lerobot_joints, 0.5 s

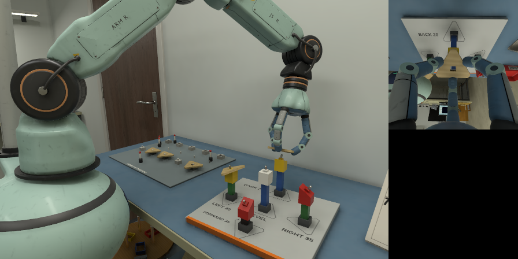R joints 28 43 80 -10 72 89, 432 -288 144, -36 -3 -93, -36 -92 16, 39, tips 0 -28 147, 24 14 147, -24 13 147. Torso joints 322. Base. Camera -153 -591 348, 66 72 -23, 73 -68 -4
{"j1.pos": 28.3, "j2.pos": 42.7, "j3.pos": 79.9, "j4.pos": -9.9, "j5.pos": 72.2, "j6.pos": 88.9, "grip.pos": 28, "thumb_x.pos": 0.0, "thumb_y.pos": -27.8, "thumb_z.pos": 147.0, "index_x.pos": 23.7, "index_y.pos": 13.5, "index_z.pos": 146.9, "middle_x.pos": -24.5, "middle_y.pos": 12.9, "middle_z.pos": 146.7, "t1.pos": 321.5, "forward.pos": 0.0, "left.pos": 0.0, "turn_left.pos": 0.0}

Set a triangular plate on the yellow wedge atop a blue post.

{"j1.pos": 28.7, "j2.pos": 41.8, "j3.pos": 82.3, "j4.pos": -9.5, "j5.pos": 68.7, "j6.pos": 88.1, "grip.pos": 17, "thumb_x.pos": 0.0, "thumb_y.pos": -20.5, "thumb_z.pos": 144.5, "index_x.pos": 12.4, "index_y.pos": 7.1, "index_z.pos": 142.5, "middle_x.pos": -14.5, "middle_y.pos": 7.8, "middle_z.pos": 143.1, "t1.pos": 321.6, "forward.pos": 0.0, "left.pos": 0.0, "turn_left.pos": 0.0}
